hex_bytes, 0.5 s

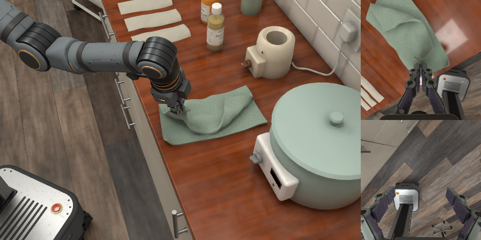R -236 762 144, 0 100 0, -43 0 -90, 106. L -25 747 600, 15 97 22, -36 26 -90, 2. Camera 1707, -2 80 60, 100 3 0

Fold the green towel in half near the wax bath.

7FE80780180080080100080CA468B98C181D86AFFF
